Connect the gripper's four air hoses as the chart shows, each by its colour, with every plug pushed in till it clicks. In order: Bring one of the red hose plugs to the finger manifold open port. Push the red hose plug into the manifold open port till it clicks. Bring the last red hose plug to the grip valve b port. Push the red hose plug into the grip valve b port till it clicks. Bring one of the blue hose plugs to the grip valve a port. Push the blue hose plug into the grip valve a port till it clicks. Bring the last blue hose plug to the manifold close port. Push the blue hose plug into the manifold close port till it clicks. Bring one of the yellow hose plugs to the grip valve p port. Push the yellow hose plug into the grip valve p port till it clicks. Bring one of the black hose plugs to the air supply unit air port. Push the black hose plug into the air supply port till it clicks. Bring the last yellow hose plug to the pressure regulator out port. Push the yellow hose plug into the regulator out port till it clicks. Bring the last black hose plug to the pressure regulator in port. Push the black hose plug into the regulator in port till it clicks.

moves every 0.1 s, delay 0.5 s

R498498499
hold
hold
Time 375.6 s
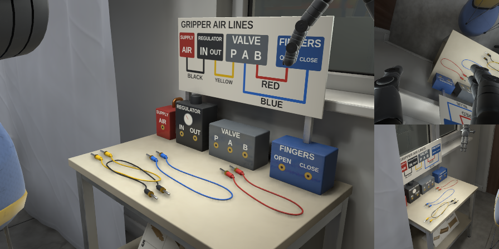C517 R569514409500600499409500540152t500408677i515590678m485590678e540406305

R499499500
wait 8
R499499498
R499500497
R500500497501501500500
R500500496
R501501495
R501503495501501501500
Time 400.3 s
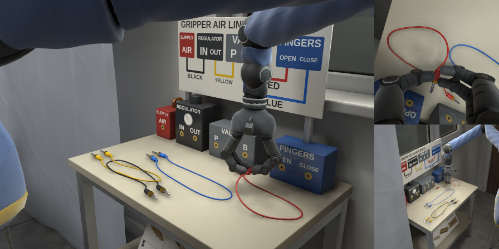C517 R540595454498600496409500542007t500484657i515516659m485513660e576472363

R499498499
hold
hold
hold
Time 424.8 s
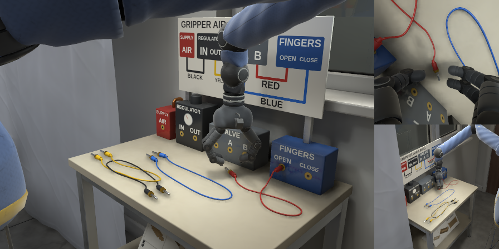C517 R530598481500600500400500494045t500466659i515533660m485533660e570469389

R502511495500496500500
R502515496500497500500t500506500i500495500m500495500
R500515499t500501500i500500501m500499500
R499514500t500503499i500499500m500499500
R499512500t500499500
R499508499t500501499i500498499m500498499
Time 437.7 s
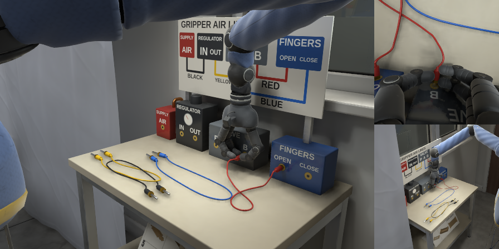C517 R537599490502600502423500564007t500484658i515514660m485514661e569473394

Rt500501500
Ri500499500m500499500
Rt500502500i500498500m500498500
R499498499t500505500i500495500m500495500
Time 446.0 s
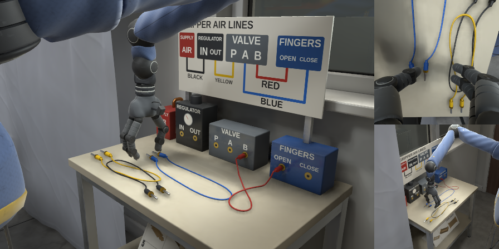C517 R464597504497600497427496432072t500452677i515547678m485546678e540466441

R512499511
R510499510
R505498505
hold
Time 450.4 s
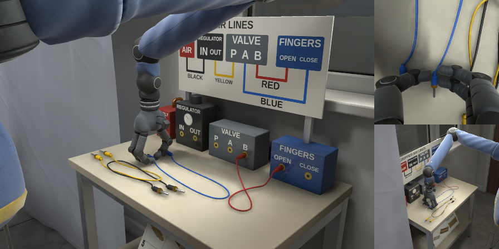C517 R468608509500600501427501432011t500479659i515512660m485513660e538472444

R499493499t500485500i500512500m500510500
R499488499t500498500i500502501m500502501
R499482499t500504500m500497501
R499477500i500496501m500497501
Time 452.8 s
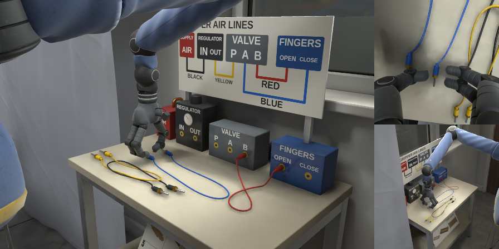C517 R466604512500600500438500422032t500473659i515527660m485527660e536468446

Ri500495500m500495500
Ri500496500m500495500
Ri500496500m500495500
Ri500496501m500496501
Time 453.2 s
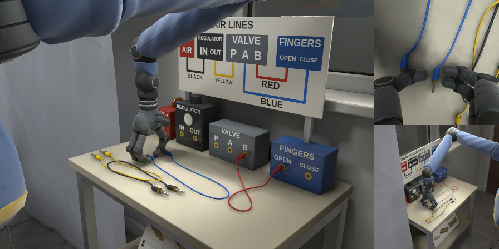C517 R466608512500600500438500422028t500470658i515521660m485521660e536471447

Ri500496501m500496501
Ri500496501m500496501
Ri500495500m500495500
Ri500495500m500495500
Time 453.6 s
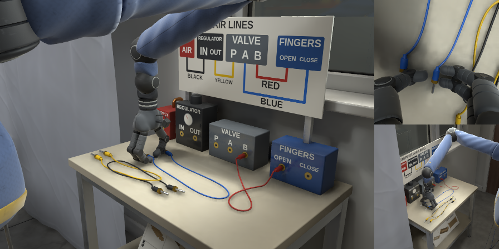C517 R466609512500600500438500422022t500471658i515515659m485515660e536471447

Rt500492502i500495500m500495500
Rt500492503i500496501m500495501
Rt500494502i500499500m500499500
R500496500t500501500i500498498m500498498
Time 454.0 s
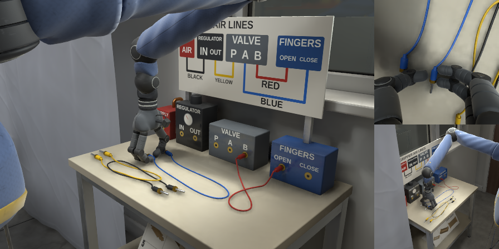C517 R466609512500600500438500422018t500470658i515510660m485510660e536471447

R500491500t500506497i500495496m500495496
R500484499t500508496
R500478498i500496498
R502477497t500495502i500502503m500502503
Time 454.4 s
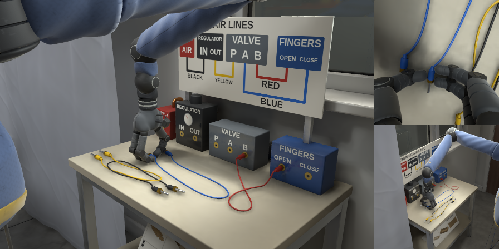C517 R466608512500600500438500422015t500467658i515505660m485504660e536471447

R503479497i500507503m500507503e503486493
R502486498m500507503e501491496
Rt500498501i500504501
hold
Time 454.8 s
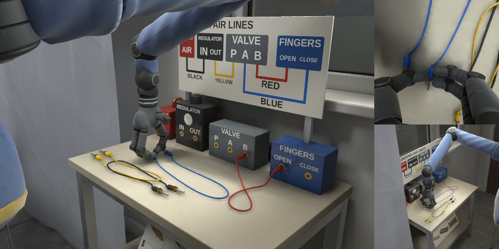C517 R466605512500600500438500422007t500472656i515501657m485500657e536469446

R499499500
hold
hold
Rt500499502i500498499m500498498
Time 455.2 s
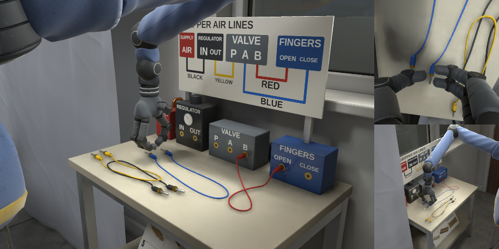C517 R468597511500600500438500422015t500467658i515505659m485504660e538464443

Rt500502501i500496498m500495497
Rt500506499i500494496m500493496
Ri500495497m500495497
hold
Rt500502499m500499500
hold
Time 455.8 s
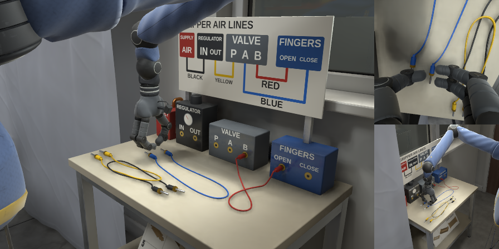C517 R468597511500600500438500422017t500467659i515506660m485506660e538464443

hold
hold
hold
hold
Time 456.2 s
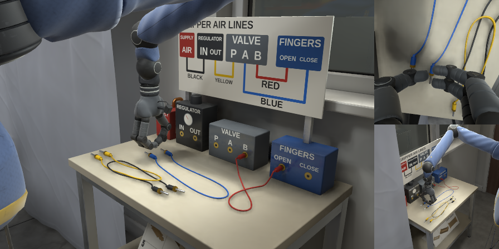C517 R468597511500600500438500422005t500472658i515500656m485500656e538464443

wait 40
R495488498500503500500i500500501
R490480496500505500500t500498505i500508507m500508506
R488488496500505500500t500489515i500523514m500528517
R489502496500504500500t500481518i500541519m500538518
R494505498i500535513m500533512
Ri500525507m500524506
Ri500512503m500513503
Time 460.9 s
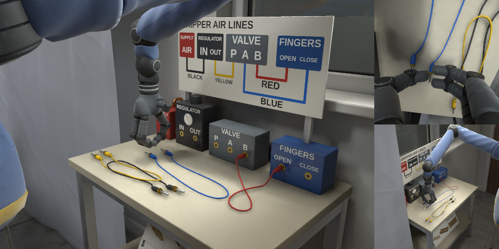C517 R467594511500600500436500423005t500473658i515500657m485500657e538463443

R498499499
Rt500499499
hold
hold
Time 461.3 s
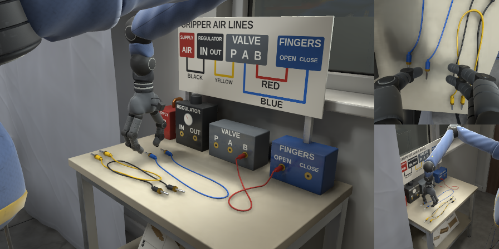C517 R463594509500600500432500427060t500455676i515538676m485537675e537463444

hold
hold
hold
R500506500
R501513500
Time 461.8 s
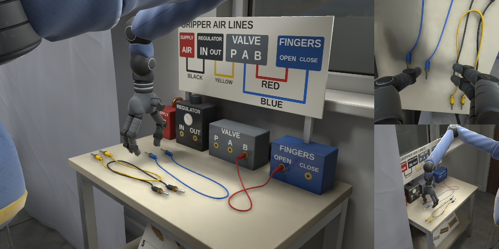C517 R463594509500600500432500426072t500452676i515547678m485546678e537463444

R500517500499500499500
R500515500
R499512500e500508503
R499507499e501506501
R499503499e501503500
Re500502500
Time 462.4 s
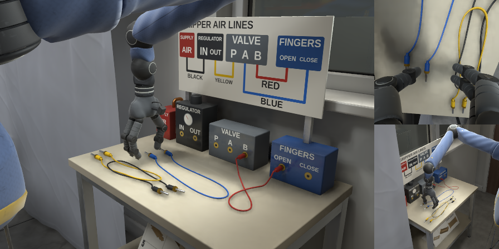C517 R464598509500600500432500426072t500452676i515547678m485546678e537465444

R499498500
hold
R499499500t500504494i500496494m500496494
R499502500t500509489i500488482m500488482
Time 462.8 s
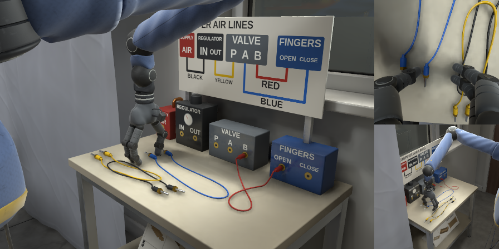C517 R464603509500600499432500426072t500452676i515547678m485546678e536468446

R499505500t500511483i500488483
R499505499t500511488i500490489m500490489
R499504499t500507493i500490497m500490497
R499504499i500490499m500494499
R499503500t500503499i500494499m500495499
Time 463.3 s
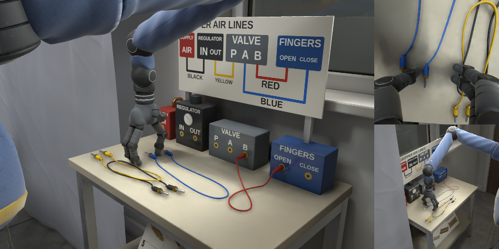C517 R464603509500600499432500426069t500453675i515545677m485545677e536468446

R499501500t500505500i500496500m500496500
R499500500t500506500i500498500
R499500499t500503500i500499500m500501500
R499500499t500504499i500497499m500499499
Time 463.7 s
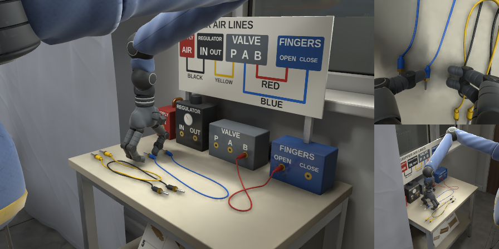C517 R464606509500600499432500426041t500467659i515531661m485530660e536470447

R499501499t500507497i500495497m500496498
R499501500t500509496i500493497m500493497
R499502500t500507497m500494498
R499502499t500496503i500504502m500502502
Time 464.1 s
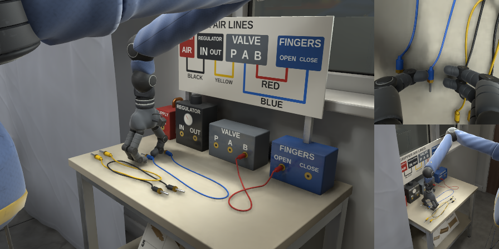C517 R464607510500600499432500426029t500472658i515524660m485524660e536471447

R499501499
hold
hold
Rt500498501i500502501m500502501
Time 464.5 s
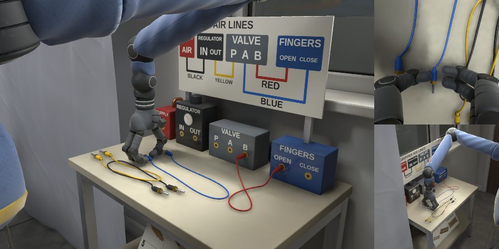C517 R464608509500600499432500426019t500479656i515519658m485521658e536471447

R499500500t500504501i500497501m500497501
R498500501t500505501i500496501m500496501
R497500501t500505500i500495500m500495500
R497501501t500504500i500495500m500495500
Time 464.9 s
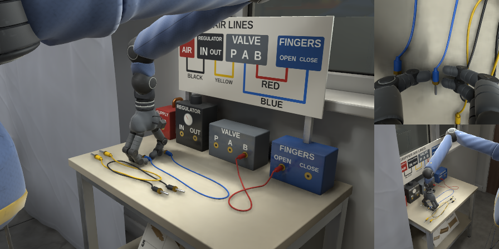C517 R464609509500600499432500426023t500477658i515522659m485522659e536472447

Ri500495500m500495500
Rt500502500i500495500m500495500
Rt500497500i500495500m500501500
Rt500500499i500499500m500499500
Rt500504498i500498499m500497499
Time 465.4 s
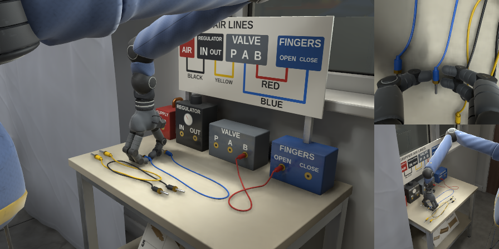C517 R464608510500600499432500426016t500481659i515519660m485519660e535472447

Rt500508497i500497498m500495498
R499500499t500508496i500496497m500494497
Rt500508496i500494497m500493497
hold
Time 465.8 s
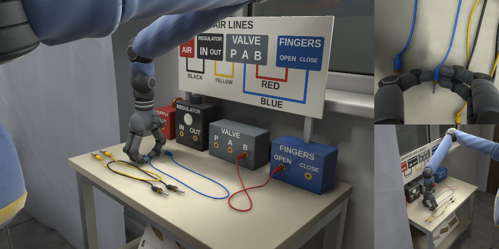C517 R463609510500600499432500426010t500482658i515514660m485515660e535472448

Rt500507497
hold
R499497500
R499492500
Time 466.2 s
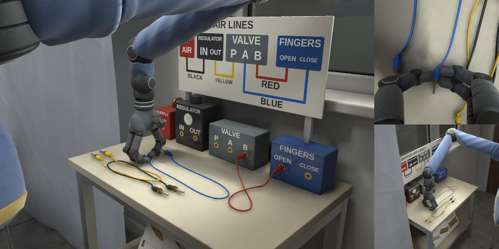C517 R463609510500600499432500426008t500483658i515514659m485514659e535472448

R499485499
R500478499t500505498i500495499m500495499
R501476498e504485493
R503478497m500495498e505486492
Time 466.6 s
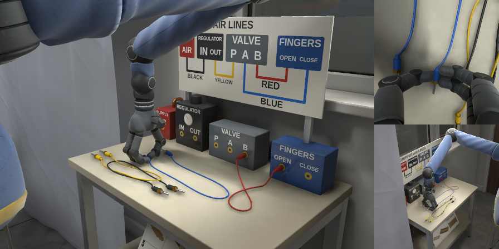C517 R463609510500600499432500426008t500484657i515513659m485514659e535472448

R503484498t500506497m500494497e504491494
R502493499e501497498
hold
hold
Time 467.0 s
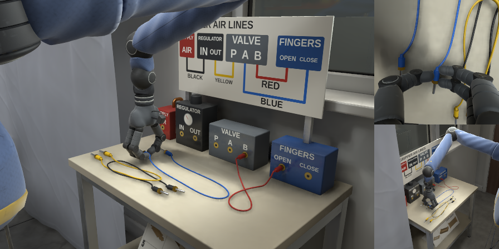C517 R464603510500600500432500426008t500483658i515513659m485514660e536469446

hold
R509489493500504500500
R520480487500511500500
R531478480500523500500t500507497i500494497
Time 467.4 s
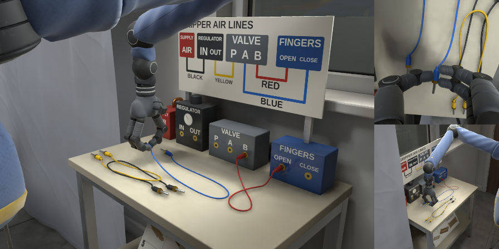C517 R465597509500600500432500426008t500483658i515513660m485514660e537464444

R536484476498535499500e527498466
R537489477498542499500e525502467
R534494479498544499500t500508496m500493497e523506469
R533499479497544500500t500509495i500493496m500492496e522511470
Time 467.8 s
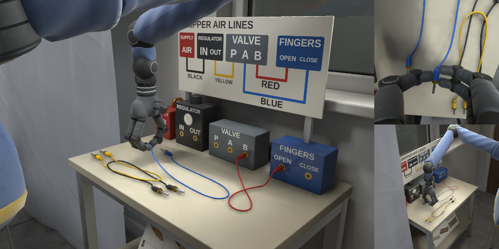C517 R467596508501600499431500428008t500483658i515513660m485514660e538463442

R533502480497545500500e522513469
R536506479497544500500e522516467
R537511479498542501500e521518465
R535516484499533501500
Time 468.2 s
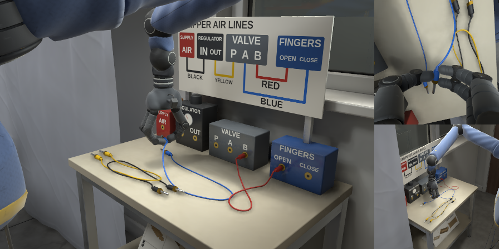C517 R482589499500600498406500467008t500483658i515513660m485514660e549462428

R531519490499523500500
R523515499499512499500
R515510506500504499500
R507503505t500508496i500493497m500493497
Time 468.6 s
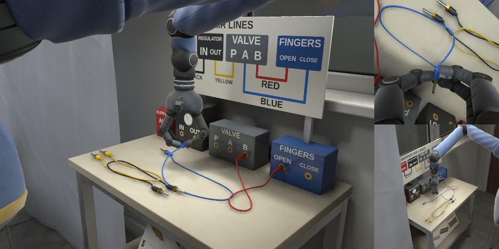C517 R497590491498600495405500532007t500484658i515513660m485514660e559466414

Rt500506497i500495498m500494498
R499498499500500500500
hold
Rm500494497
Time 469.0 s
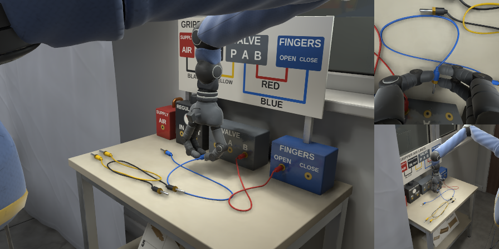C517 R510598486495600495423500564007t500484658i515513660m485514660e565473404

hold
hold
hold
hold
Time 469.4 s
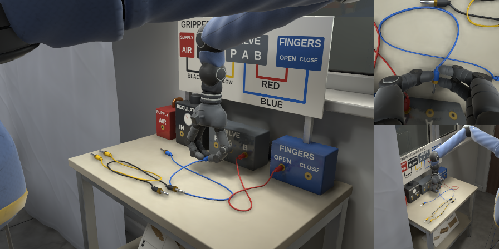C517 R512599488496600495424500565008t500484658i515513660m485514660e565474404

R514498514501499499500t500508496i500493497m500493497
R528498526m500492496e496499509
R524498524501499499500t500509495i500493496
R513498514
R507498507501500499500t500510495i500492496m500491496
R505498505502501498500t500509495i500493496m500492496
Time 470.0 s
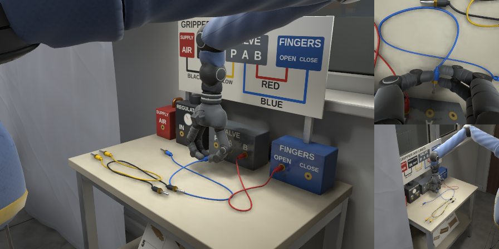C517 R513599488496600495424500565008t500484658i515513660m485514660e565474404

R505499506503500497500
R506498506504500497500
R506498507504500497500
R506497506504500497500
